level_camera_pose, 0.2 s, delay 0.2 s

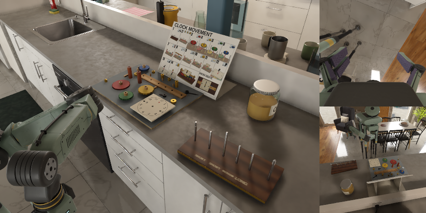R -262 617 309, 0 100 0, 86 0 -52, 120. Base. Camera 719, -3 60 80, 100 5 0
R435654327500600500586500448120 B500500500

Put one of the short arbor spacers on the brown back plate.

B525495518
